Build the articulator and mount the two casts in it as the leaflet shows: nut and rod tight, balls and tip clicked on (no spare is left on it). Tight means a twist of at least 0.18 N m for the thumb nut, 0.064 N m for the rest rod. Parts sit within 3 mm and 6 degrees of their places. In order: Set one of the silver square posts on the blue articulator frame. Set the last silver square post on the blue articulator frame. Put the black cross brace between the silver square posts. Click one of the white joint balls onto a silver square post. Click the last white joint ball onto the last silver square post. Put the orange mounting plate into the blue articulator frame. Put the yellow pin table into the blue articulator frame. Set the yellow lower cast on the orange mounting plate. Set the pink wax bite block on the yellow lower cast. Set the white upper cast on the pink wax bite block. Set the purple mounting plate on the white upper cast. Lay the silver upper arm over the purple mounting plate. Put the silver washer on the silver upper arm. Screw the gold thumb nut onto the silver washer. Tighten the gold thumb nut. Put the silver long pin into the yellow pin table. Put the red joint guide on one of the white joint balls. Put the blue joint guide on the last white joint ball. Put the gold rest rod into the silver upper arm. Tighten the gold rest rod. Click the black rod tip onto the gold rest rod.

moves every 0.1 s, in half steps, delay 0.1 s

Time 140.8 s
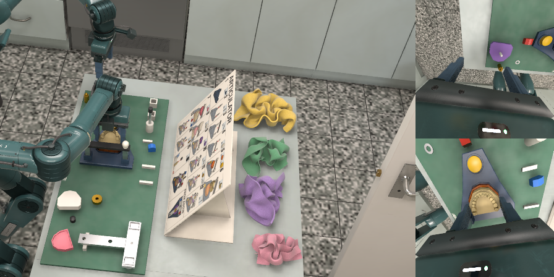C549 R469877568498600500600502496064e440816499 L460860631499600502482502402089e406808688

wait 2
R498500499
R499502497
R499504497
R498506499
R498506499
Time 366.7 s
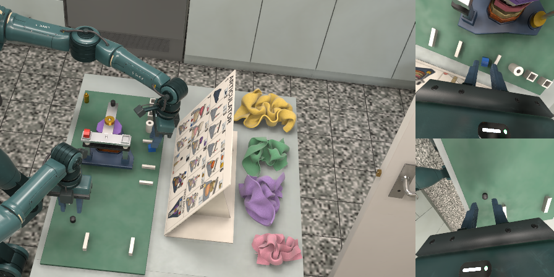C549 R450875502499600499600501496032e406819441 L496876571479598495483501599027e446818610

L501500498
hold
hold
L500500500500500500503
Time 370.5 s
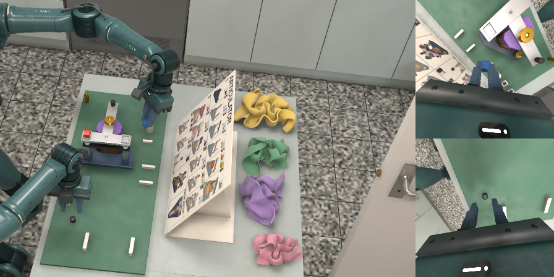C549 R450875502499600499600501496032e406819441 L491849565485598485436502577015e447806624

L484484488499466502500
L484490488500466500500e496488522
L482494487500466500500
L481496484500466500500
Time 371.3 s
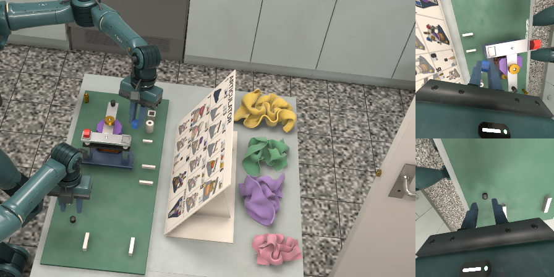C549 R450875502499600499600501496032e406820441 L484846557494598480406502535015e445803632

L481498484499466502500
L481500484499466502500
L482508487500472500500
L486518488500480500500
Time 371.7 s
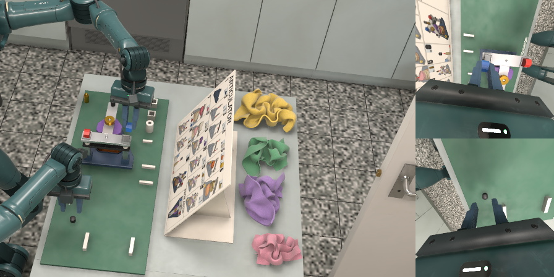C549 R450875502499600499600501496032e406820441 L480846554500598479400501508015e445803634

L494528495500490500500
L498530499
L499520502
hold
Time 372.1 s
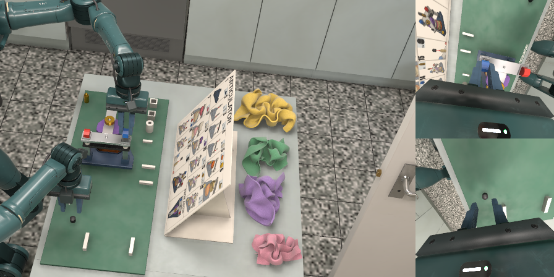C549 R450875502499600499600501496032e406820441 L480851553500598479400501503015e445805634

hold
L500500500
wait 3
L500502500
L501504498
L501506498
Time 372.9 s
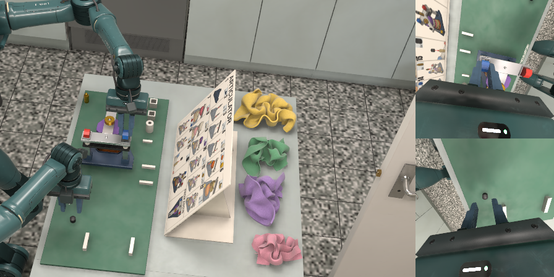C549 R450875502499600499600501496032e406820441 L480852553500598479400501504015e445805634

L501506498
L500506500
L500506500
L498506499
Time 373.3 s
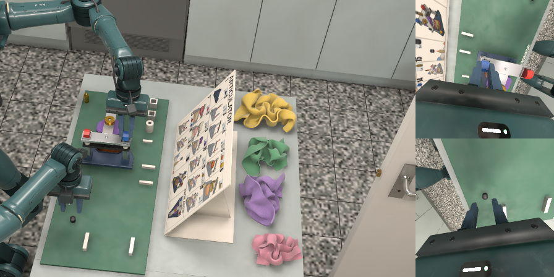C549 R450875502499600499600501496032e406820441 L480853553500598479400501504015e445806634

L498506499
hold
L500506500
L500508500
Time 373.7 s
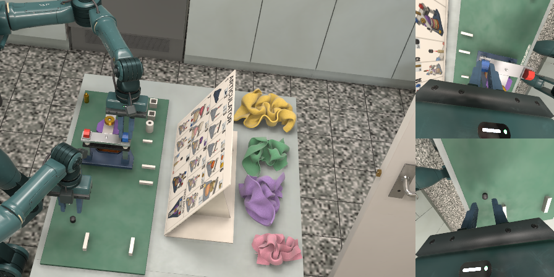C549 R450875502499600499600501496032e406820441 L479854553500598479400501504015e445806634

L500506500
L498506499
hold
L500500500
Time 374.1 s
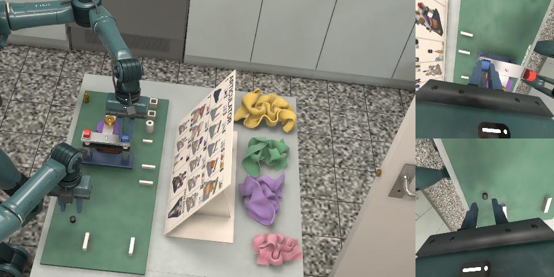C549 R450875502499600499600501496032e406820441 L479855552501598478400502504015e445807634

hold
hold
hold
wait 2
L500500500500500500514
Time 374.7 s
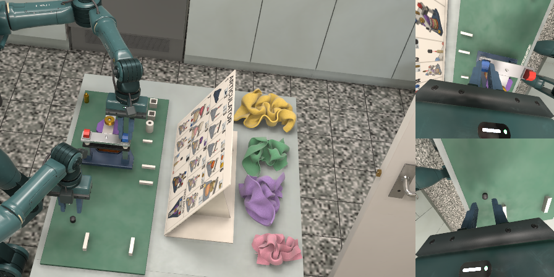C549 R450875502499600499600501496032e406820441 L479855553500598479400501504015e445807634

L500500500500500500512
hold
hold
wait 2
L500480504
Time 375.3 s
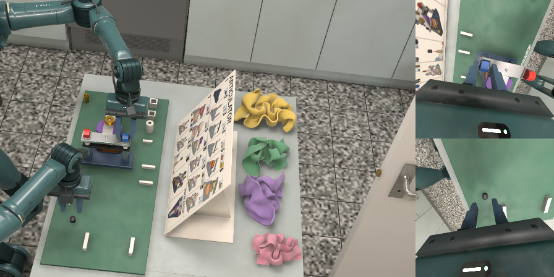C549 R450875502499600499600501496032e406820441 L479855552500598479400501504027e445807634

L498458513500498500504
L489448530503494499500
L478454549504490500500
L468470569506484501497
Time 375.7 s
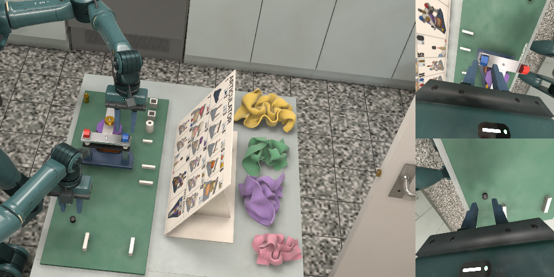C549 R450875502499600499600501496032e406820441 L477845559502598480400502499031e443802640

L461490579508478502500
L455502581510476503500
L454504580510478503500
L453504581510478503500
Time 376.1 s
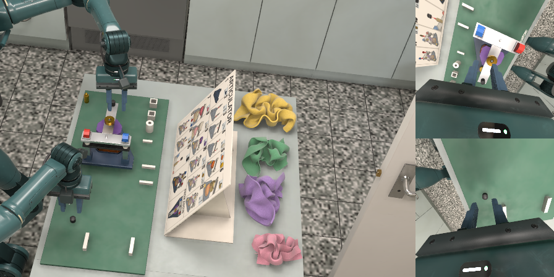C549 R450875502499600499600501496032e406820441 L470844573504599486401501485028e437800655

L452504583510476503500
L451504581510476503500
L450508578512478504500e455496558
L450518578509476504500
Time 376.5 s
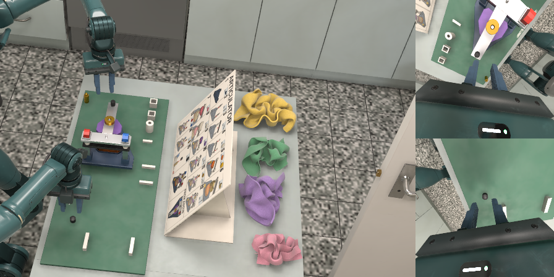C549 R450875502499600499600501496032e406820441 L460845591504600493405502468028e428800669

L454530575507476504500
L456544570507476504500
L459552560507478504500
L463560551504480504500
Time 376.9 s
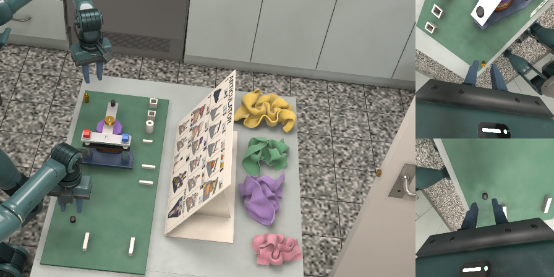C549 R450875502499600499600501496032e406820441 L450853607503600499412502452028e417804681

L472568542504484504500
L482570527504490502500
L492568512
L499552502
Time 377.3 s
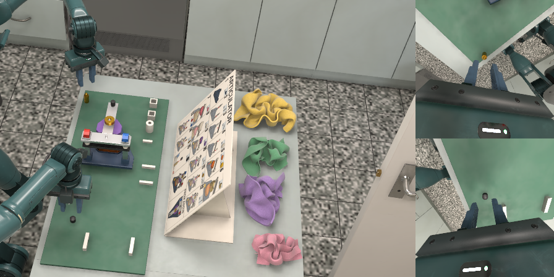C549 R450875502499600499600501496032e406820441 L445869615501600502418502443028e411810685

L502536501e504506497
L500518500
hold
hold
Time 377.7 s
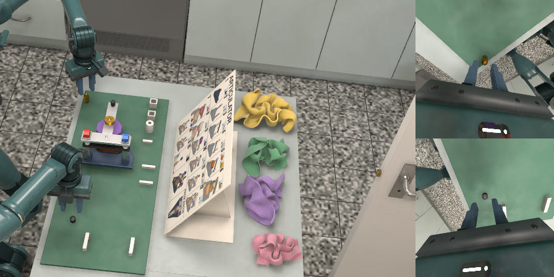C549 R450875502499600499600501496032e406819441 L445874615501600502418502443028e412811685

hold
L502500501500500500496
L502504501
L500510500
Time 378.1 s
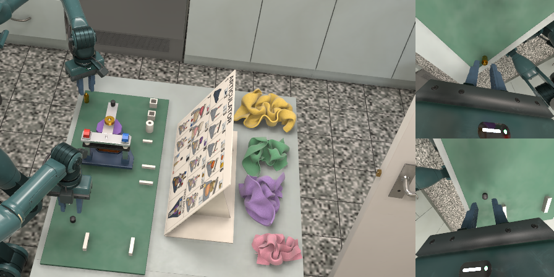C549 R450875502499600499600501496032e406819441 L445874615501600502418502443024e412811685

L498512499
L500512500
L500512500
L500512500
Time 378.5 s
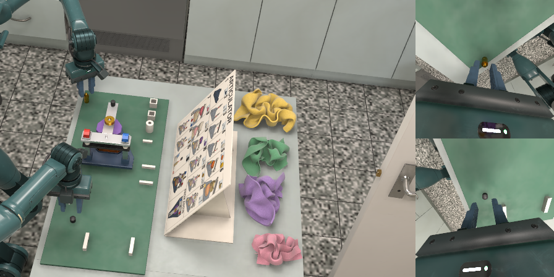C549 R450875502499600499600501496032e406819441 L445878615501600502418502443024e412812685

L499512502
L499512502
L500512500
L500512500
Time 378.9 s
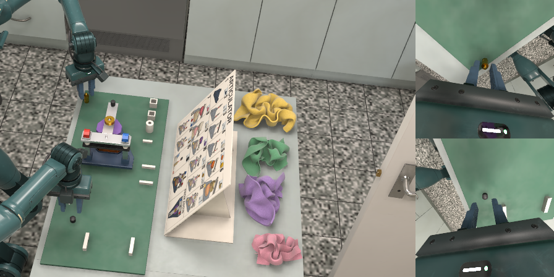C549 R450875502499600499600501496032e406819441 L445880615501600502418502443024e412813685

L500512500500502500500
L500512500
L500512500
L500510500
